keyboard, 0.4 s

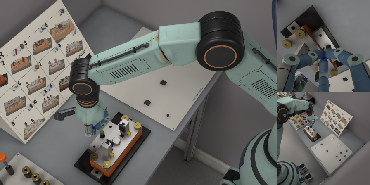R -136 1016 597, 0 100 0, 14 0 99, 9, tips 0 -12 146, 11 6 146, -11 6 146. Base. Camera 1153, 0 81 58, 100 0 0

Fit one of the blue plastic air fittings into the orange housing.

> a5 f49 s12 q3 x9 middle 0 1 1
